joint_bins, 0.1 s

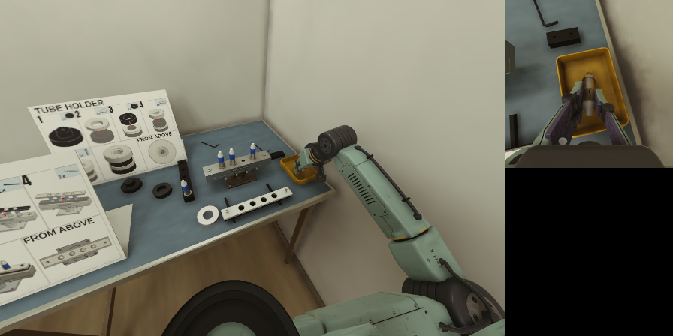R joints 102 80 -72 114 80 -80 14, 653 -343 38, 52 -4 -85, -9 -100 0, 18. Torso joints 618. Base. Head -16 43. Camera 236 -23 493, 70 -20 -68, -28 -96 0

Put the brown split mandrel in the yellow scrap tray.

128 128 128 128 128 128 128 0 128 128 128 128 128 128
